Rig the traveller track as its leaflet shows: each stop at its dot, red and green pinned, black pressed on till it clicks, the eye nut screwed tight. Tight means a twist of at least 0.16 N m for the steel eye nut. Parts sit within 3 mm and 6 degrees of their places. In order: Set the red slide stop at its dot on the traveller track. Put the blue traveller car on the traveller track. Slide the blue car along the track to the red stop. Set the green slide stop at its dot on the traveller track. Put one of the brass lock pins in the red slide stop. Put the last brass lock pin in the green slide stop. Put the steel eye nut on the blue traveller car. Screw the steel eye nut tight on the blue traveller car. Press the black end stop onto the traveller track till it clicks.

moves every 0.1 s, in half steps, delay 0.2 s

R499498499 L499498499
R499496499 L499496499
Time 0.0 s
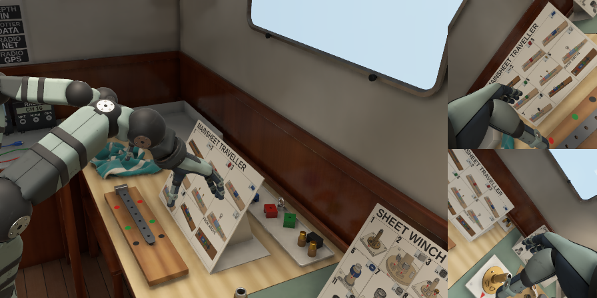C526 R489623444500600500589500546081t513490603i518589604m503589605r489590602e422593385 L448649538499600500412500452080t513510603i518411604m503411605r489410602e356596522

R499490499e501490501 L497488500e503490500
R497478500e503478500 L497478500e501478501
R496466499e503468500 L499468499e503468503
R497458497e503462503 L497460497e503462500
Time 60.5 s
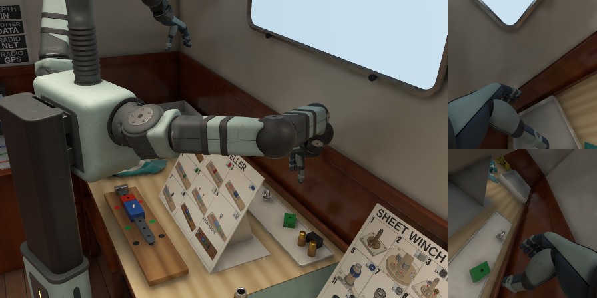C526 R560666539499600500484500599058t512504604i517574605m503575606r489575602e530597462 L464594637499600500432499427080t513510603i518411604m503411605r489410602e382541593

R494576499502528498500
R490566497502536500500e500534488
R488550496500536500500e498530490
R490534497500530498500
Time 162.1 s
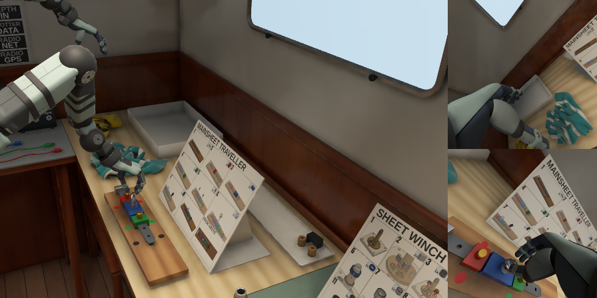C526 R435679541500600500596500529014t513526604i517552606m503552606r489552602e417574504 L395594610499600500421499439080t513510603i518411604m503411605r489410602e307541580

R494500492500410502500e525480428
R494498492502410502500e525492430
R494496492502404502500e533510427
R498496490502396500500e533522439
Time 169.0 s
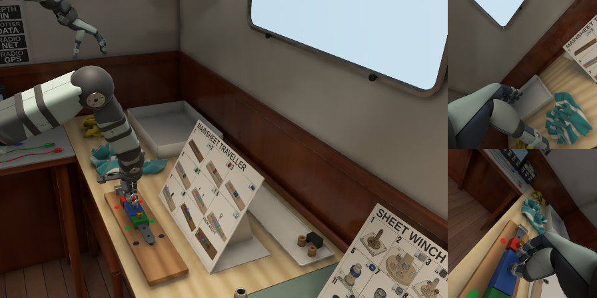C526 R433685537499600499486501599014t512525605i517552606m503552606r489555603e433578478 L395594609499600500421500439080t513510603i518411604m503411605r489410602e307541580

R504498506502592498500r500496499
R506500504500586500500
R506500502500586500500
R508500500500588498500
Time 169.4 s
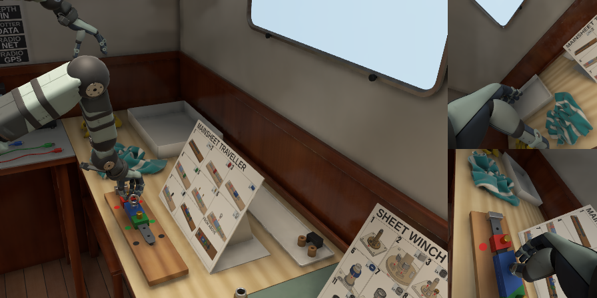C526 R434685540499600500550500586014t513526604i517552606m503552606r489555602e428574487 L396594610499600500421499439080t513510603i518411604m503411605r489410602e307541580

R508500498500590498500r501495499
R510500498500602500500
R510500496500612500500
R506500494500592498500t498501500e479542542
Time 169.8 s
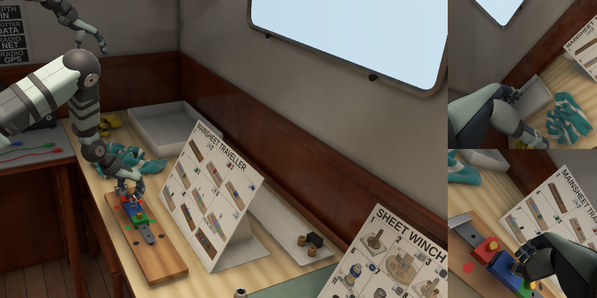C526 R435685541500600501594500533013t513526604i517552606m503552606r489554602e418576504 L395594610499600500421499439080t513510603i518411604m503411605r489410602e307541580

R502500494500564498500
R500500494500532500500t499500500
Rt501499500r500496498
hold
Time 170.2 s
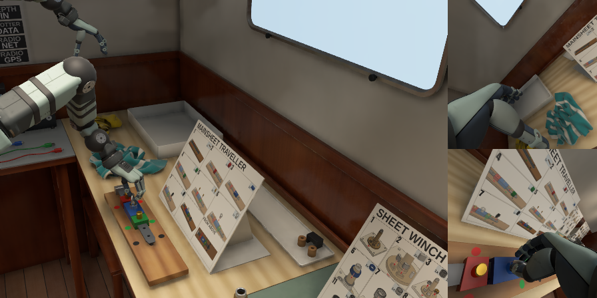C526 R437685541501600501595499470013t512527604i517552606m503552606r490553602e413584514 L396595610499600500421499439080t513510603i518411604m503411605r489410602e307541580

hold
hold
R500486494500480502500r500497499
R500474490500454502500
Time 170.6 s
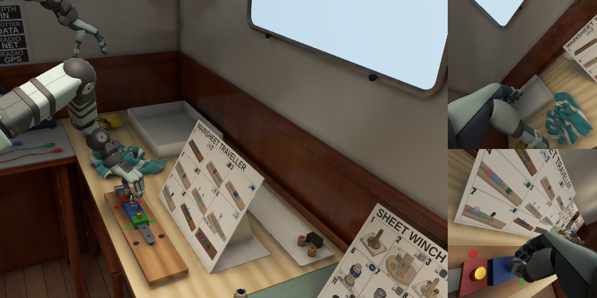C526 R437685541501600500594499465014t513526604i517552606m503552606r490552602e413584514 L396594610499600500421500439080t513510603i518411604m503411605r489410602e307541580

R496470492500420500500
R492476494500396500500r500502501
R490484494500396500500r500503501
R492494494502406502500
